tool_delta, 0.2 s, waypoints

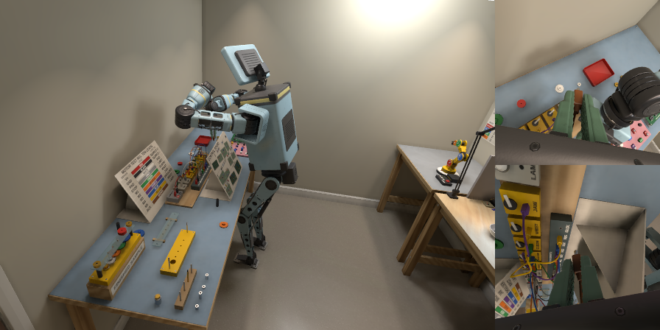R -177 794 1767, 13 84 -52, 96 1 26, 11. L -272 584 1756, -33 74 58, 79 -11 60, 11. Base. Camera 995, 4 49 87, 100 -8 0

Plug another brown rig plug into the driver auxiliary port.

R513505539496500494489 L455483531505491500489 B500500500
